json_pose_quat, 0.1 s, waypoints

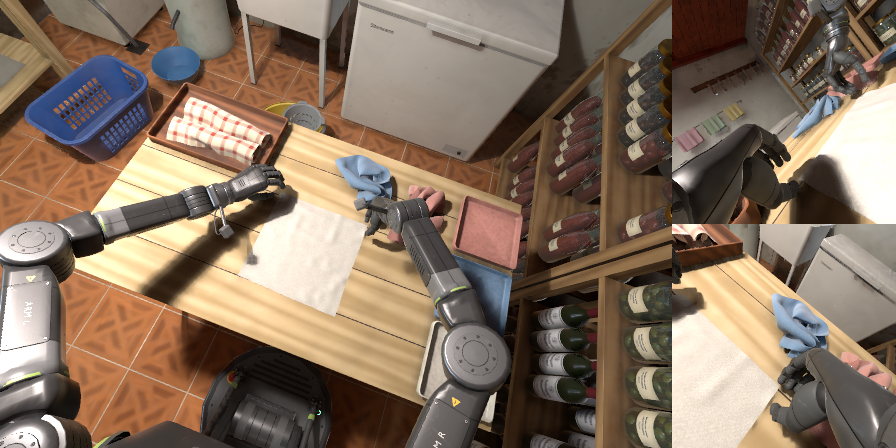R 628 -92 37, -28 12 -95, 94 22 -25, 28, tips 15 25 124, 21 68 125, 4 68 125, -13 69 122, -28 71 109. L 632 191 35, 49 -38 -79, -62 48 -62, 28, tips 16 -23 125, 21 -66 125, 4 -66 125, -13 -67 122, -28 -69 109. Base. Camera 251 -48 858, 39 5 -92, 34 -93 9
{"right": {"position": [0.628, -0.092, 0.037], "rotation": [0.146, -0.622, -0.768, 0.043], "gripper": 0.028, "thumb": [0.015, 0.025, 0.124], "index": [0.021, 0.068, 0.125], "middle": [0.004, 0.068, 0.125], "ring": [-0.013, 0.069, 0.122], "little": [-0.028, 0.071, 0.109]}, "left": {"position": [0.632, 0.191, 0.035], "rotation": [0.145, -0.415, 0.849, -0.293], "gripper": 0.028, "thumb": [0.016, -0.023, 0.125], "index": [0.021, -0.066, 0.125], "middle": [0.004, -0.066, 0.125], "ring": [-0.013, -0.067, 0.122], "little": [-0.028, -0.069, 0.109]}, "base": [0.000, 0.000, 0.000]}

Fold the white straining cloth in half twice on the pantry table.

{"right": {"position": [0.630, -0.113, 0.071], "rotation": [0.087, -0.622, -0.778, 0.021], "thumb": [0.015, 0.026, 0.125], "ring": [-0.013, 0.068, 0.122], "little": [-0.027, 0.071, 0.109]}, "left": {"position": [0.625, 0.220, 0.072], "rotation": [0.121, -0.466, 0.849, -0.218], "gripper": 0.024, "thumb": [0.015, -0.027, 0.124], "middle": [0.004, -0.067, 0.125], "little": [-0.028, -0.068, 0.109]}}
